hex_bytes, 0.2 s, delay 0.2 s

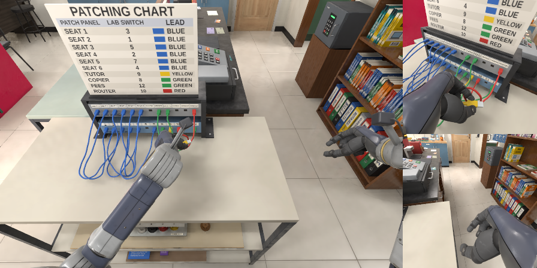R 366 432 346, -45 85 28, 53 0 85, 15, tips 15 26 124, 15 68 126, 6 43 74, -10 40 66, -21 39 60. L -61 490 415, 47 73 49, 73 -1 -68, 0, tips 11 -37 124, 16 -59 126, 7 -45 62, -10 -43 56, -22 -42 51. Base. Head 0 47. Camera 1493, 0 73 68, 100 0 0

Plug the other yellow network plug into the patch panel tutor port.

800800800800800800D7080080080080080080080080080080080080080080080084264A7D59497E669DFFF800800800800800800800800800800800800800800800800800800800800
